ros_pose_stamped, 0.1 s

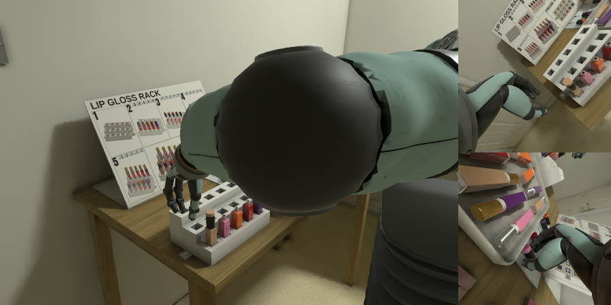R 551 -329 20, 36 -11 -93, 30 95 0, 24, tips 13 21 104, 18 59 105, 3 57 105. L 510 197 143, 0 1 -100, -91 42 0, 26, tips 13 -20 105, 18 -59 105, 3 -59 105. Base. Camera 224 652 466, 37 -85 -37, -92 -40 0
right_pose: {position: {x: 0.5511, y: -0.3295, z: 0.0199}, orientation: {x: 0.149, y: 0.970, z: -0.027, w: 0.189}}
right_gripper: {position: 0.0244}
right_thumb: {thumb_x: 0.0131, thumb_y: 0.0209, thumb_z: 0.1045}
right_index: {index_x: 0.0176, index_y: 0.0587, index_z: 0.1052}
right_middle: {middle_x: 0.0034, middle_y: 0.0572, middle_z: 0.1051}
left_pose: {position: {x: 0.5105, y: 0.1967, z: 0.1430}, orientation: {x: -0.537, y: 0.844, z: 0.003, w: 0.001}}
left_gripper: {position: 0.0263}
left_thumb: {thumb_x: 0.0131, thumb_y: -0.0199, thumb_z: 0.1046}
left_index: {index_x: 0.0177, index_y: -0.0590, index_z: 0.1054}
left_middle: {middle_x: 0.0034, middle_y: -0.0587, middle_z: 0.1048}
base: {forward: 0.0000, left: 0.0000, turn_left: 0.000}

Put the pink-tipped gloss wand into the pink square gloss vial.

right_pose: {position: {x: 0.5510, y: -0.3291, z: 0.0186}, orientation: {x: 0.149, y: 0.970, z: -0.029, w: 0.188}}
right_gripper: {position: 0.0249}
right_thumb: {thumb_x: 0.0129, thumb_y: 0.0210, thumb_z: 0.1045}
right_index: {index_x: 0.0176, index_y: 0.0589, index_z: 0.1057}
right_middle: {middle_x: 0.0034, middle_y: 0.0592, middle_z: 0.1061}
left_pose: {position: {x: 0.5106, y: 0.1962, z: 0.1427}, orientation: {x: -0.536, y: 0.844, z: 0.004, w: 0.001}}
left_gripper: {position: 0.0264}
left_thumb: {thumb_x: 0.0129, thumb_y: -0.0197, thumb_z: 0.1046}
left_index: {index_x: 0.0177, index_y: -0.0589, index_z: 0.1054}
left_middle: {middle_x: 0.0034, middle_y: -0.0588, middle_z: 0.1048}
base: {forward: 0.0000, left: 0.0001, turn_left: 0.000}
